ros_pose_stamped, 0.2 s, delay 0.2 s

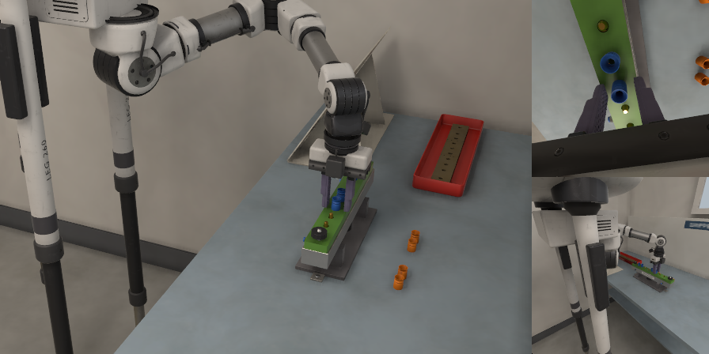R 676 23 117, 0 1 -100, 100 -2 0, 34. Base. Camera 921 -1127 797, -29 83 -47, 94 34 3
pose: {position: {x: 0.6759, y: 0.0226, z: 0.1170}, orientation: {x: -0.716, y: -0.698, z: -0.004, w: 0.001}}
gripper: {position: 0.0338}
base: {forward: 0.0000, left: 0.0000, turn_left: 0.000}

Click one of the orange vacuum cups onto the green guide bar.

pose: {position: {x: 0.6767, y: 0.0228, z: 0.1297}, orientation: {x: -0.716, y: -0.699, z: -0.004, w: 0.000}}
base: {forward: 0.0002, left: 0.0002, turn_left: 0.000}
